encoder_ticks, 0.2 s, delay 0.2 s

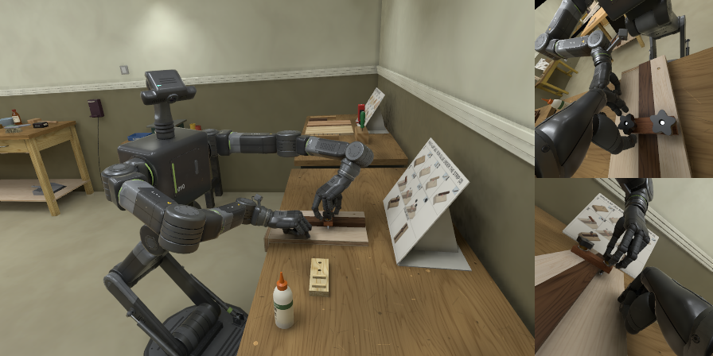R joints 89 21 -110 114 1 -71 108, 507 51 885, 49 25 -84, 81 23 54, 0, tips 21 44 80, 17 51 125, 6 44 75, -10 40 67, -23 39 60. L joints 94 16 -86 38 121 -105 -109, 557 134 937, 0 0 -100, 72 69 0, 46, tips 16 -16 124, 24 -76 125, 5 -78 125, -10 -42 60, -22 -40 54. Torso joints 249. Base. Camera 853 -821 1466, -44 82 -37, 89 45 -7
3058,2285,795,3344,2060,1242,3277,0,21,44,80,17,51,125,6,44,75,-10,40,67,-23,39,60,3115,2225,1071,2479,3428,848,811,46,16,-16,124,24,-76,125,5,-78,125,-10,-42,60,-22,-40,54,249,0,0,2048

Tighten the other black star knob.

3053,2284,790,3337,2063,1247,3276,0,21,44,80,16,52,125,6,44,75,-9,40,67,-22,39,60,3109,2255,1082,2525,3433,887,879,45,15,-17,124,23,-76,125,7,-76,125,-10,-42,64,-22,-40,58,249,0,0,2048
